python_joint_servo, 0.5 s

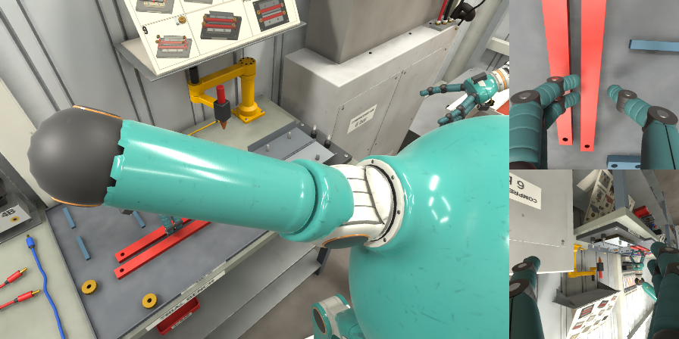R joints 13 59 27 119 110 -80 -138, 398 -284 151, 26 79 -56, -95 31 0, 126, tips 0 -75 146, 12 74 147, -12 74 147. L joints 38 124 -55 117 -70 45 31, 313 518 38, 0 0 -100, 93 38 0, 31, tips 0 25 146, 12 -24 147, -12 -24 147. Torso joints 413. Base. Camera -146 431 683, 64 -20 -74, -29 -96 0
right.servo_j([0.232, 1.022, 0.475, 2.084, 1.927, -1.399, -2.402])
right.gripper.move(0.126)
right.move_thumb(0.000, -0.075, 0.146)
right.move_index(0.012, 0.074, 0.147)
right.move_middle(-0.012, 0.074, 0.147)
left.servo_j([0.664, 2.166, -0.962, 2.038, -1.229, 0.777, 0.540])
left.gripper.move(0.031)
left.move_thumb(0.000, 0.025, 0.146)
left.move_index(0.012, -0.024, 0.147)
left.move_middle(-0.012, -0.024, 0.147)
torso.move(0.413)
base.move(0.000, 0.000, 0.000)

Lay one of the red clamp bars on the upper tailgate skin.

left.servo_j([0.656, 2.125, -0.942, 2.010, -1.238, 0.818, 0.545])
left.gripper.move(0.032)
